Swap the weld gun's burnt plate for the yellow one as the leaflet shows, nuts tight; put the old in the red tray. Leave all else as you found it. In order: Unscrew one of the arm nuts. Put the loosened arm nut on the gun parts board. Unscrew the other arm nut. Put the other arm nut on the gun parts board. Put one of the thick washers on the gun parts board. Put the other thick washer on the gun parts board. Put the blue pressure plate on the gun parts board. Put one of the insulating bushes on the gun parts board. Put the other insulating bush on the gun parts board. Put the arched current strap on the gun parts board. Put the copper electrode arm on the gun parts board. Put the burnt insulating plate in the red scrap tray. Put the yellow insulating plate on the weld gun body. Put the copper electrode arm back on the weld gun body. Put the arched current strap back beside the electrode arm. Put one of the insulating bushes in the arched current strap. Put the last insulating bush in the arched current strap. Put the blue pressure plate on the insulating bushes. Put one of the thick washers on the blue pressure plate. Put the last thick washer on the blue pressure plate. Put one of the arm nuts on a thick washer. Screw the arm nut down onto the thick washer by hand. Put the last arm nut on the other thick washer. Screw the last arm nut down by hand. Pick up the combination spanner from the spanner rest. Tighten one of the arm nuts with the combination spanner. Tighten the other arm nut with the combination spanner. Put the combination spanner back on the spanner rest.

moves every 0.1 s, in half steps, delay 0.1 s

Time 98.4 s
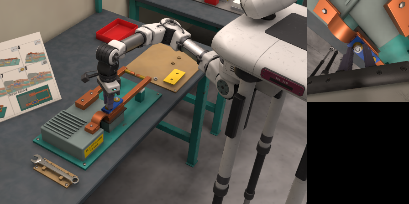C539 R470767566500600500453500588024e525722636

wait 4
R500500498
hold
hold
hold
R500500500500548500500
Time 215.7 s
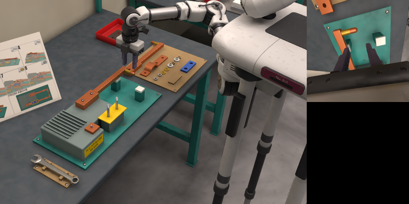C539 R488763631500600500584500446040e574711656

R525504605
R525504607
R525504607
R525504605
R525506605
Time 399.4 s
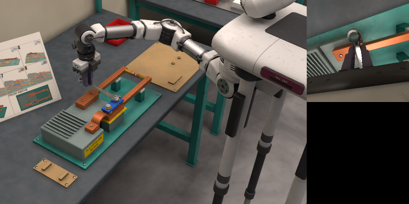C539 R447768600500600500562500578016e527724638

R540500538500540498500
R543500535500540498500
R544498531500538498500
R546498528500538498500
R547500526500538498500
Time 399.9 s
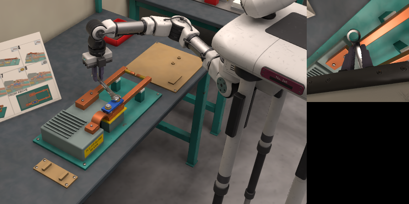C539 R457768609500600500586500551016e538724646

R550500521500540498500
R552500519501540498500
R553500514501540498500
R554500512500538498500
R553500508500538498500
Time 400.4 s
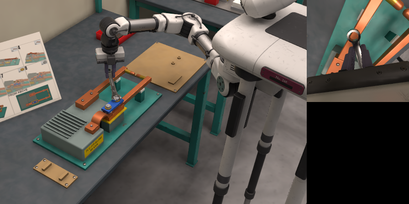C539 R469768614499600500598501518016e550723652

R555502506499540496500e543504517
R556502501499540496500
R557502497499540496500
R556500493501540498500
R555500489501540498500
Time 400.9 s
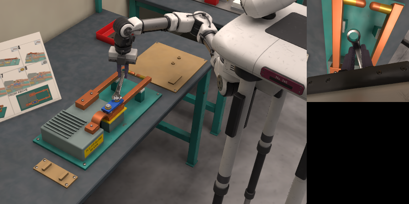C539 R482768615499600500599501483016e561723656

R554500485499540496500
R555502481499540496500
R554502477499542496500
R551502473499540496500
R543502475499534496500
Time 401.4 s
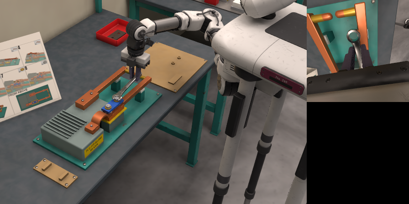C539 R494767611499600500587501450016e571720658

R536502477499528496500
R532502478497526497500
R530502479497524497500
R528500479499522496500
R524500480499518496500e504498501
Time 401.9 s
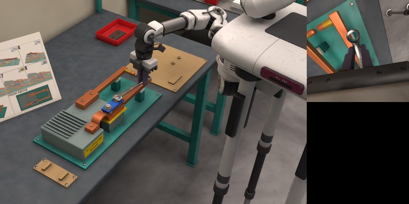C539 R502768605499600500571501430016e575718658

R517502486497512497500
R512502491497506497500
hold
R507502496
R507502496
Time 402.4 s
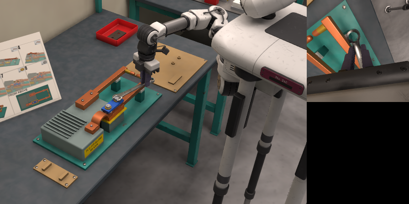C539 R504767603499600500565501424016e576717658

R512502491499506496500
R515502486499512496500
R518502481499514496500
R518502481499514496500
R515502486498510499500
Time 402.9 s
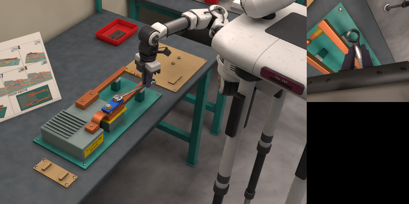C539 R506767601499600501560501420017e576716658

hold
R507502494497502497500
hold
hold
R510502489499506496500
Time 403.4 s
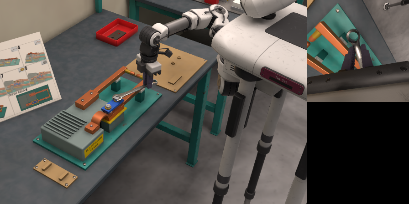C539 R507767600499600500558501418016e576716658

R515502484500512498500
R518502479498514499500
R516502480497514497500
R513502485
R510502489
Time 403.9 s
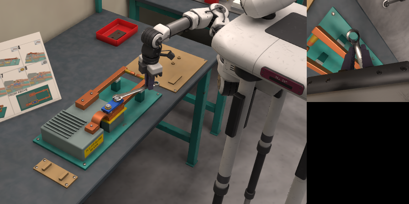C539 R509767598499600501550501414017e576714657

hold
hold
R510502489497506497500
R511502487497508497500
R509502488
hold
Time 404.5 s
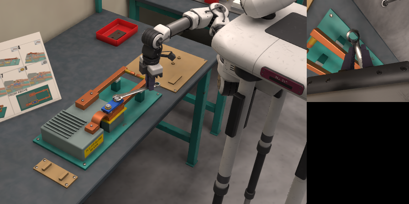C539 R509767597499600500548501412017e576714657

hold
R509502488500506498500
R514502480500512498500
R515502476498514499500
R515502476497514497500
R512502481497510497500
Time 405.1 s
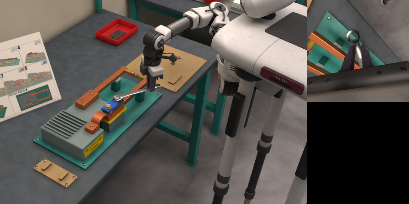C539 R510767595499600501542502409017e576712657

hold
hold
hold
R509502486497506497500
R511502479497512497500
R512502474497514497500
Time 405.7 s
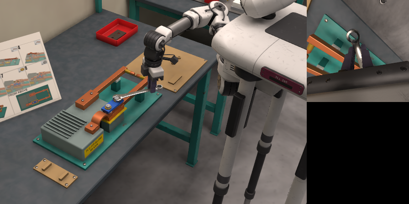C539 R511767593499600501538501407017e575711656

R512502474498514499500
R509502479
hold
R505502488495502497500
hold
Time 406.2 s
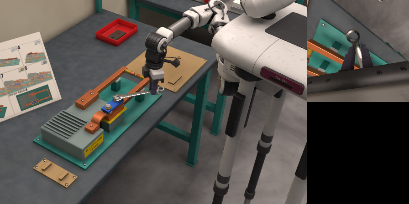C539 R512767591499600502530502405017e574709656

R505502488
R507502484498506499500
R509502477498512499500
R510502473497514497500
R510502473495514497500
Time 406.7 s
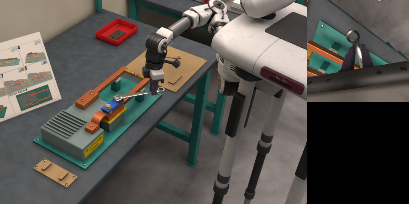C539 R513767589499600502526502404017e574708655

R509502477495510497504
Re492508502
hold
R508504480
hold
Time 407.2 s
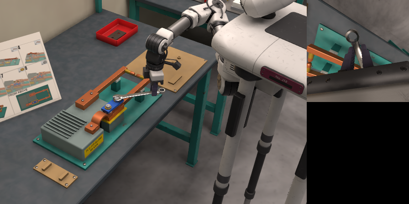C539 R513767588500600503520503402017e572707655

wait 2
R505504486493496497500
R503504493493490497500
R500504502493486497500
R500502510496484499500
R510500516
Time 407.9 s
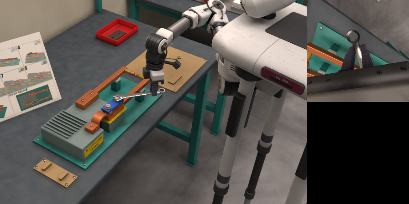C539 R513767589500600501526501403017e573709656

R521498520
R523494517
R519488512
R507478494500502500500
R491472471500504500500
